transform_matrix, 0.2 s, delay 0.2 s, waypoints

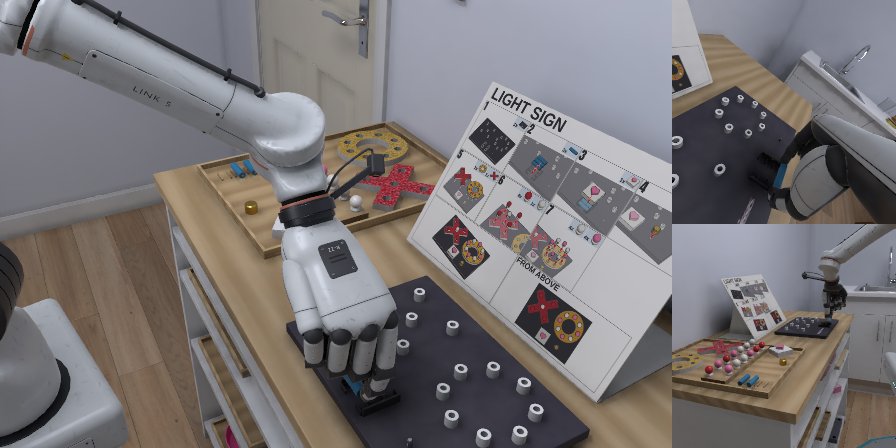R 411 -312 64, 0 1 -100, -16 -99 -1, 27, tips 21 33 177, 21 99 178, 9 63 91, -14 60 81, -31 58 74. Base. Camera 51 -742 639, 51 67 -54, 79 -61 0
matrix: 0.987 -0.163 0.003 0.411 -0.163 -0.987 0.013 -0.312 0.001 -0.013 -1.000 0.064; gripper: 0.027; thumb: 0.021 0.033 0.177; index: 0.021 0.099 0.178; middle: 0.009 0.063 0.091; ring: -0.014 0.060 0.081; little: -0.031 0.058 0.074
base: 0.000 0.000 0.000

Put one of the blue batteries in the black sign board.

matrix: 0.986 -0.165 0.003 0.411 -0.165 -0.986 -0.001 -0.317 0.003 0.000 -1.000 0.063; gripper: 0.011; thumb: 0.021 0.040 0.176; index: 0.022 0.093 0.177; middle: 0.009 0.063 0.092; ring: -0.015 0.060 0.081; little: -0.030 0.058 0.075
